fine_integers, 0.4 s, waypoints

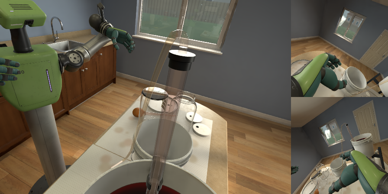R 471 -113 507, -7 91 -40, 97 16 19, 96, tips 15 -12 123, 21 106 124, 4 106 125, -13 107 122, -28 104 102. L 393 340 487, 80 -35 -49, -42 -91 -3, 52, tips 15 -14 124, 21 -80 126, 4 -81 125, -12 -80 122, -27 -83 109. Camera 1005 -149 689, -57 64 -51, 70 71 11
47107,-11272,50743,-12938,-17271,-10537,9600,1493,-1194,12309,2112,10563,12425,394,10617,12531,-1256,10666,12163,-2815,10435,10224,39256,33982,48742,24944,-5734,14703,5170,1520,-1389,12449,2096,-8011,12556,409,-8106,12539,-1245,-8026,12161,-2729,-8284,10914

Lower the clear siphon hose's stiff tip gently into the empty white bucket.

47092,-11298,50749,-12928,-17266,-10544,9600,1493,-1193,12310,2112,10562,12425,393,10616,12531,-1256,10666,12164,-2815,10434,10224,47531,29400,45313,25221,-6579,13367,4183,1520,-2281,12329,2095,-7401,12440,408,-7681,12420,-1246,-7894,12161,-2715,-8090,10939
